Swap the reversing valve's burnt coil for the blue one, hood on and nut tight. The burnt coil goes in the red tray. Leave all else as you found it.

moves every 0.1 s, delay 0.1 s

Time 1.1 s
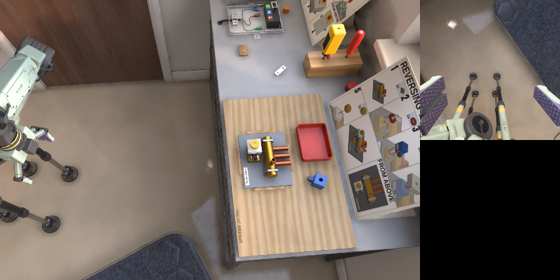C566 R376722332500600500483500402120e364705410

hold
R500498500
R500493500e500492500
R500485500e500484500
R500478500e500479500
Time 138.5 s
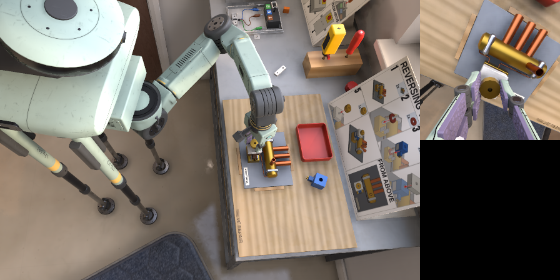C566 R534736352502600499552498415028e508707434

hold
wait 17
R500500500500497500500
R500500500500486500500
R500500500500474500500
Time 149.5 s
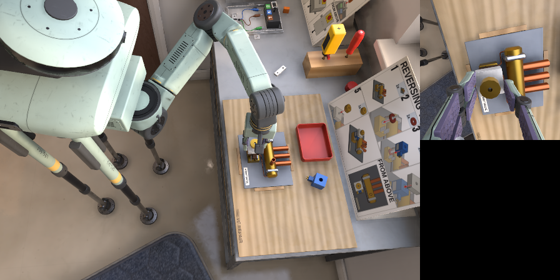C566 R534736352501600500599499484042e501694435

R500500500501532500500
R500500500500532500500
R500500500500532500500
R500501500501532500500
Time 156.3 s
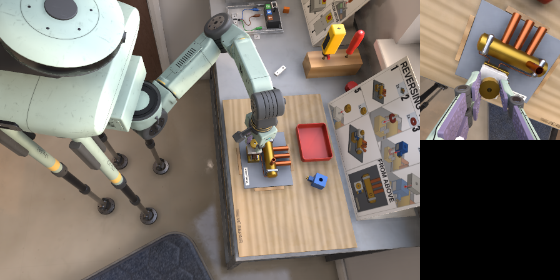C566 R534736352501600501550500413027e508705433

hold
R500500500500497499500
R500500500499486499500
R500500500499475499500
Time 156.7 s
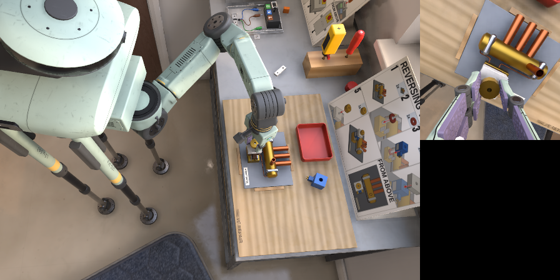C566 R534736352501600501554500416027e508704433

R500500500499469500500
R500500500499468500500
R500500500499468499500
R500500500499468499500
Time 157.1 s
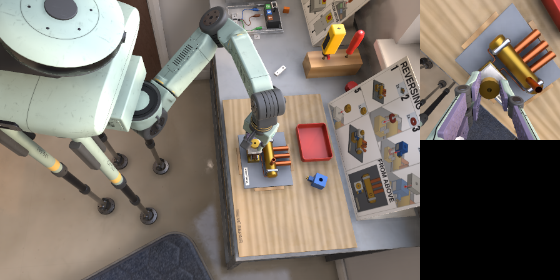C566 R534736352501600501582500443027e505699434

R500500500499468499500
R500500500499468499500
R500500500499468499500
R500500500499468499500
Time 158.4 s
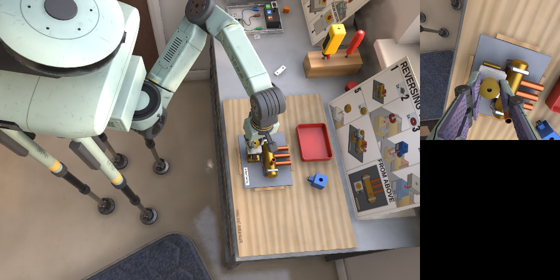C566 R534736352501600500593499537027e495684433

R500500500
hold
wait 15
R500500500500500500516
hold
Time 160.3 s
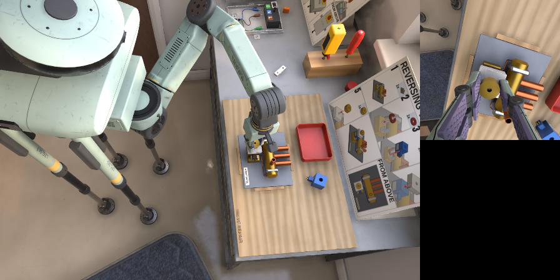C566 R534736352501600500593499537027e496685434

hold
hold
hold
hold
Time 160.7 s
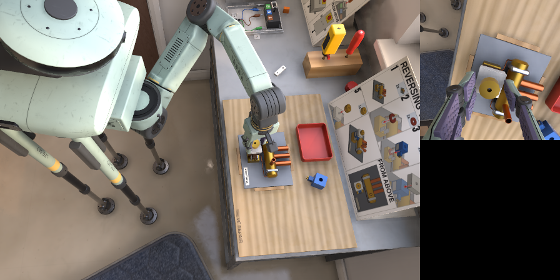C566 R534736352501600500593499537043e496685434

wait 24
Re505508501
Re514521502
Re521532502
Re523536500
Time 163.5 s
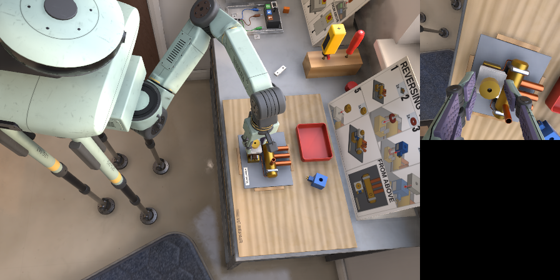C566 R534736353501600500593499537043e498689434

Re523536498
Re522535495
Re521535493
Re514524494
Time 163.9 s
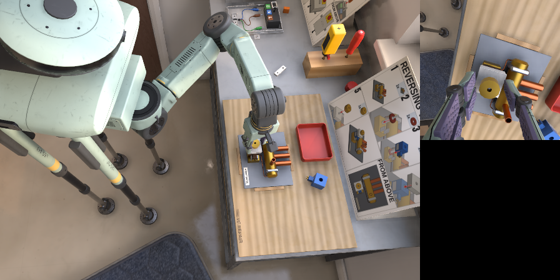C566 R534736352501600500593499537043e508704434

hold
hold
hold
R500500500500509500500
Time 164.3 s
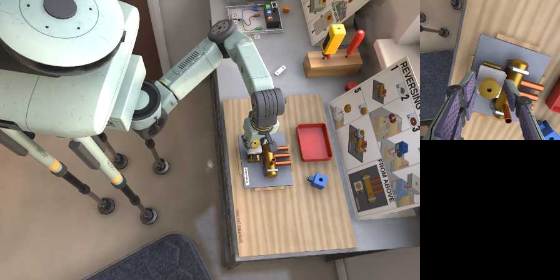C566 R534736352501600500593499537043e511711432

R500500500500522500500
R499500500501530500500
R499500499501532500500
R500500500501532500500
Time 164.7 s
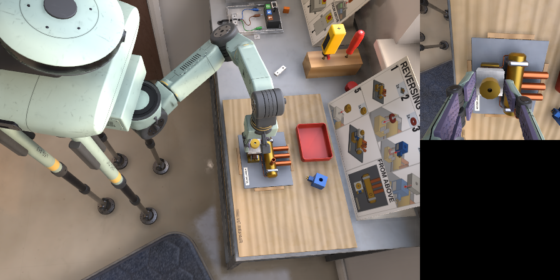C566 R534736352501600501600499506043e513713431

R500500500500532500500
R500500500500532500500
R500500500501531500500
R500500500501532500500
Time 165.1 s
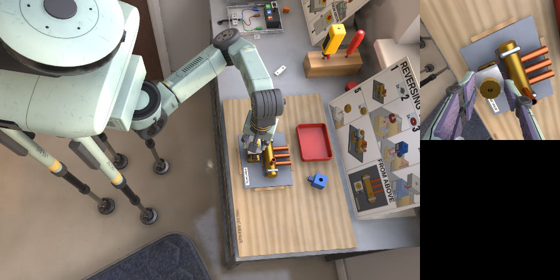C566 R534736352501600500592499461043e515717430

R500500499501524500500
hold
R500500500500502500500
hold
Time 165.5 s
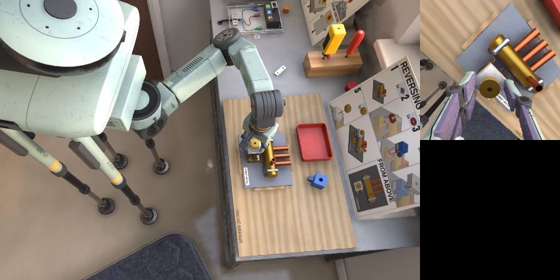C566 R534736352501600501578500438043e515717429

hold
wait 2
R500500500500500500460
R500500500500500500460
R500500500500500500460
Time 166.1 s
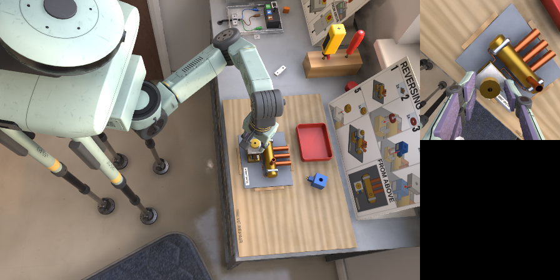C566 R534736352501600501578500438043e515717430

R500500500500500500463
hold
hold
hold
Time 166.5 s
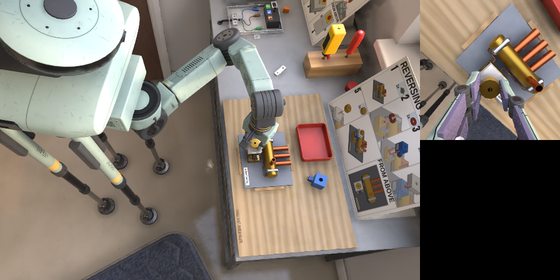C566 R534736352501600501578500438028e515717430

hold
hold
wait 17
R500500500500496500500
R500500500500485500500
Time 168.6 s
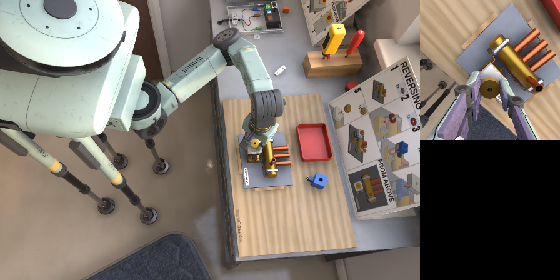C566 R534736352501600501578499438027e515717430

R500500500500473500500
R500500500499468500500
R500500500499468500500
R500500500499468500500
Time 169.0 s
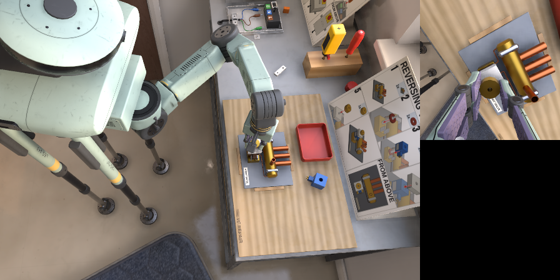C566 R534736352501600501594499465027e513713431

R500500500500468500500
R500500500500468500500
R500500500499467500500
R500500500499471500500
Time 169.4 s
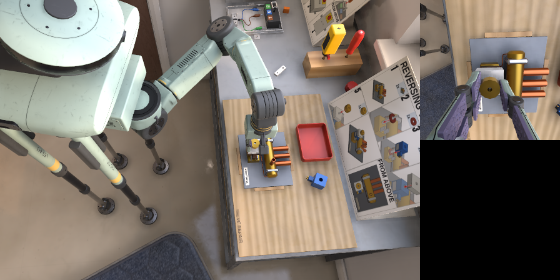C566 R534736352501600501599499511027e510707433

R500500500500483500500
R500500500500495500500
hold
hold
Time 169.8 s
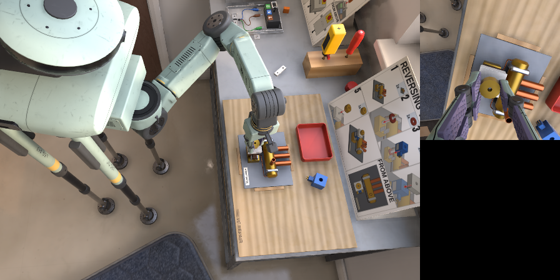C566 R534736352500600501593499537027e507703434

hold
Re498496500
R500499500
Re495492501
R500500500e500500500
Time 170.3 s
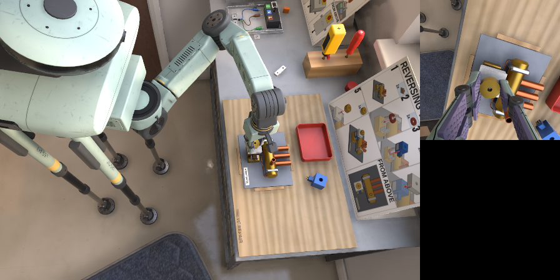C566 R534736352500600501593499537027e507702434

hold
hold
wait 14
R500500500500500500516
hold
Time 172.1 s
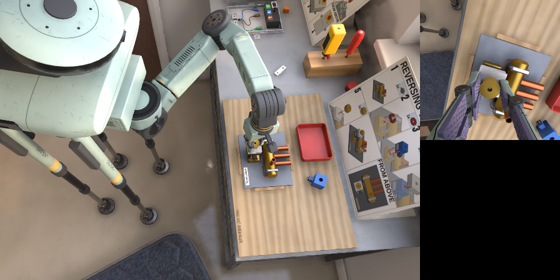C566 R534736352500600501593499537027e507702434

hold
hold
hold
hold
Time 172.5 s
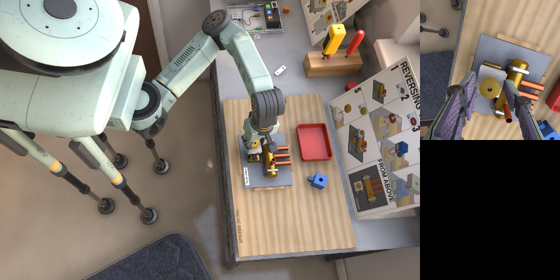C566 R534736352500600501593499537042e507702434

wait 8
R500500500500503500500
R500500500500514500500
R500500500500526500500
R500500500501531500500
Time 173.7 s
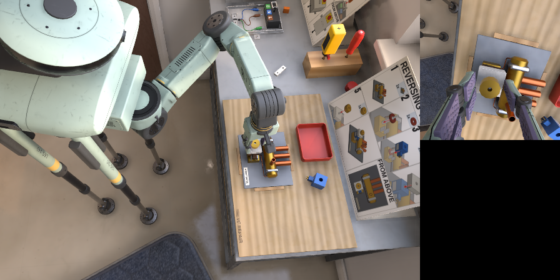C566 R534736352501600500597499524043e507703434

R500500500501532500500
R500500500501532500500
R500500501500533500500
R500500500500532500500
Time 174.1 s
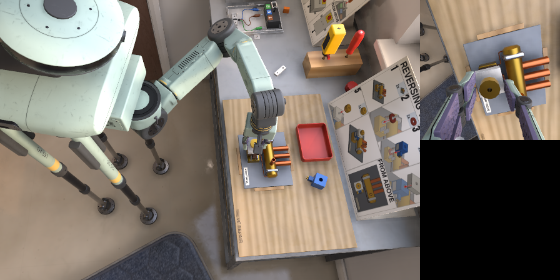C566 R534736352501600501598499478043e511709432

R500500500501532500500
R500501500501532500500
R500500500501532500500
R499500500501532500500
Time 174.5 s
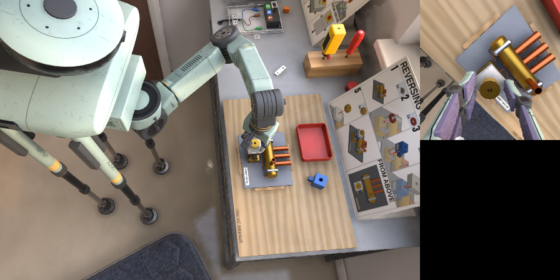C566 R534736352502600501577499437043e514715430

R499500499501532500500
R500500500501532501500
R500500500501532501500
R500500500500532500500
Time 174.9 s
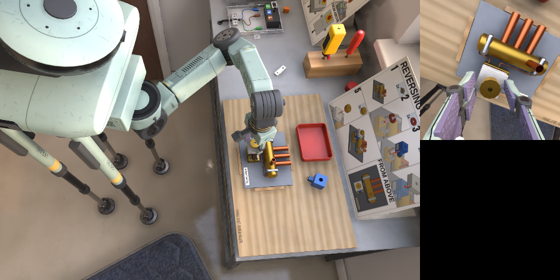C566 R534736352502600501546501411043e515717430

R500500500500532500500
R501500500500532500500
R501500500501530500500
R500500500500518500500
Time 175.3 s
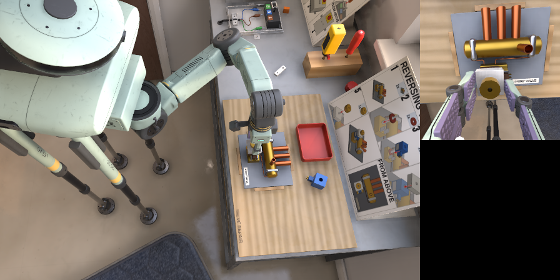C566 R534736352502600501502501400043e515717430

R500500500500506500500
hold
hold
R500500500500500500500
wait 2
R500500500500500500460
R500500500500500500460
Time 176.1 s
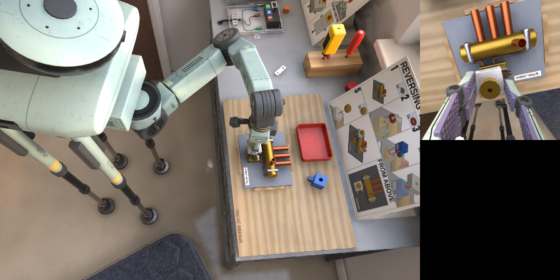C566 R534736352502600501485501401043e515717430

R500500500500500500460
R500500500500500500462
hold
hold
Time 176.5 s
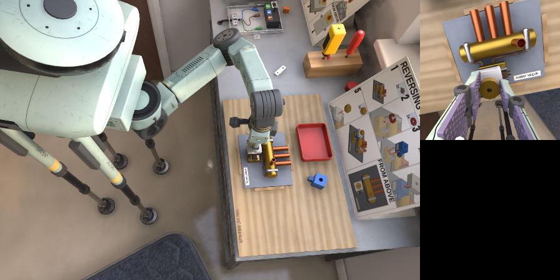C566 R534736352502600501485501401028e515717430

hold
hold
hold
hold
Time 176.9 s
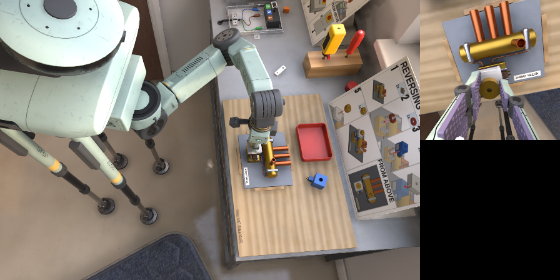C566 R534736352502600501485501401027e515717430

R500500500
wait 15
R500500500500496500500
R500500500500483500500
R500500500500469500500
R500500500500462500500
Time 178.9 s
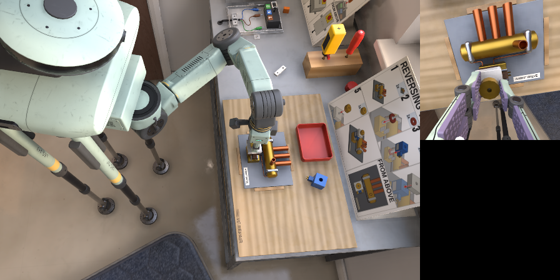C566 R534736352502600501495501400027e515716430

R500500500499462500500
R500500500499462500500
R500500500499462500500
R500500500499462499500
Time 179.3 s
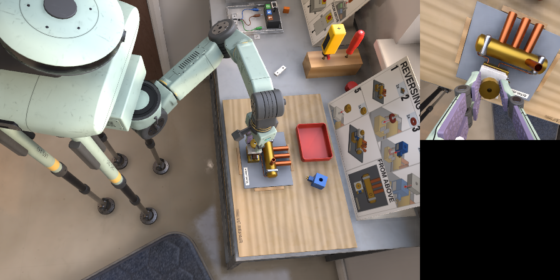C566 R534736352501600502548501412027e511709432

R500500500499461499500
R500500500499461499500
R500500500499461500500
R500500500499461500500
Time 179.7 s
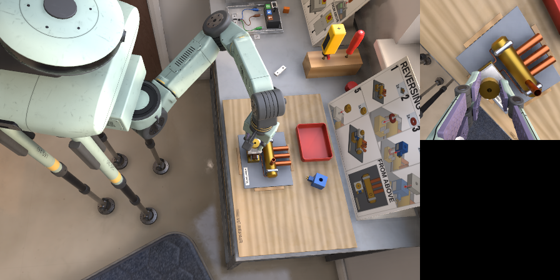C566 R534736352501600502587500450027e507701433

R500500500499462499500
R500500500499462499500
R500500500499461499500
R500500500500464499500
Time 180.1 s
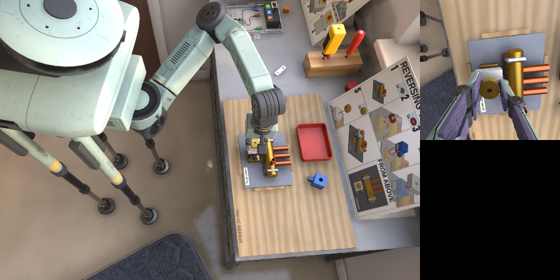C566 R534736352500600501600500504027e502694434

R500500500500478499500
hold
hold
R500500500500500500500
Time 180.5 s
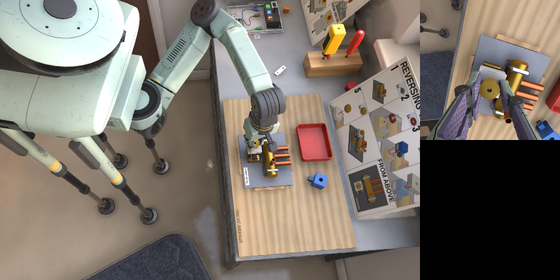C566 R534736353500600501593500537027e499689434

hold
hold
R500499500
hold
hold
R500500500
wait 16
R500500500500500500515
hold
hold
hold
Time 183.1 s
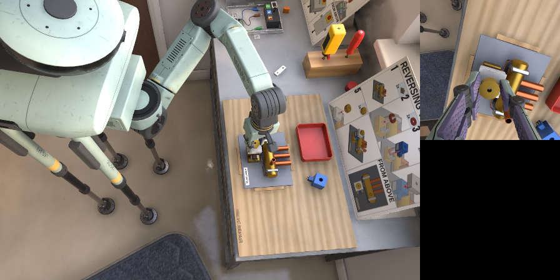C566 R534736353500600500593500537032e499689434

hold
hold
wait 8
R500500500500507500500
R500500500500519500500
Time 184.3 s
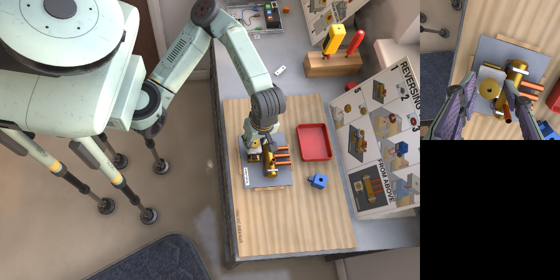C566 R534736353500600501593500537042e499689434

R500500500500529500500
R500500499501532500500
R500500499501532500500
R499500500501532500500
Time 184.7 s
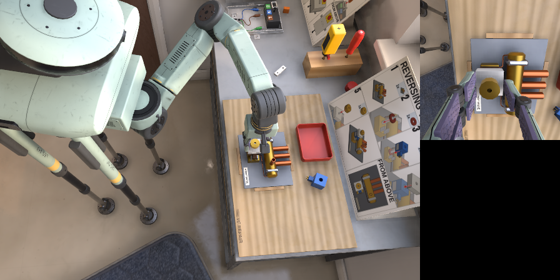C566 R534736353500600501600500502042e502694434

R499500500501532500500
R500501500501532500500
R500500499500531501500
R500500500500524500500
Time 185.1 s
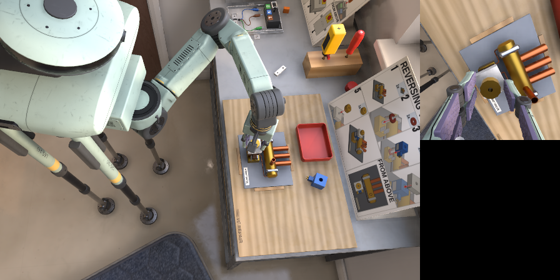C566 R534736352501600502590500457042e506701434

R500500500500512500500
R500500500
hold
hold
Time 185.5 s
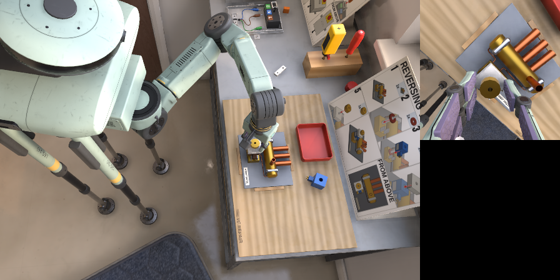C566 R534736352501600501578500438042e508705433

hold
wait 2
R500500500500500500460
R500500500500500500460
R500500500500500500460
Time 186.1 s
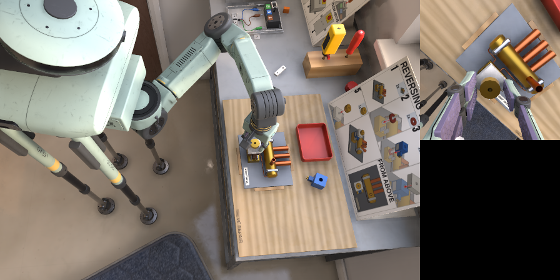C566 R534736352501600501578500438041e508704433

hold
hold
hold
hold
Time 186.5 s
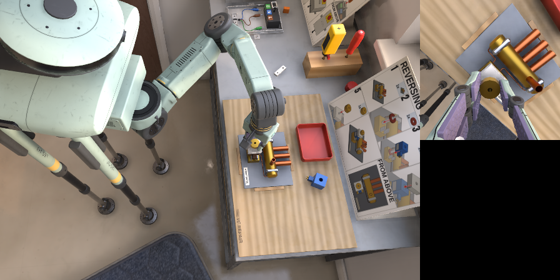C566 R534736352501600501578500438028e508704433

hold
hold
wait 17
R500500500500493500500
R500500500500481500500
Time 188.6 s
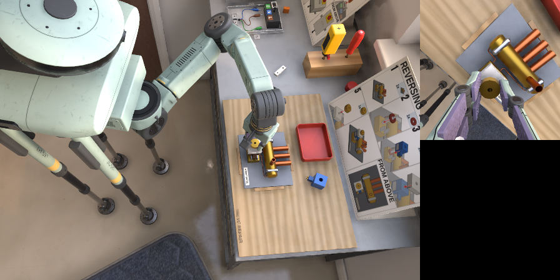C566 R534736352501600501579500438027e508704433

R500500500500471500500
R500500500500468500500
R500500500500468500500
R500500500499468500500
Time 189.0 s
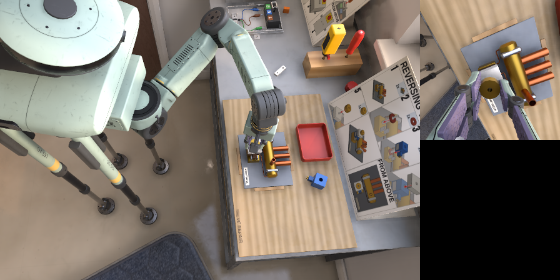C566 R534736352500600501597500474027e506699434

R500500500499468499500
R500500500500469499500
R500500500500468500500
R500500500500474500500
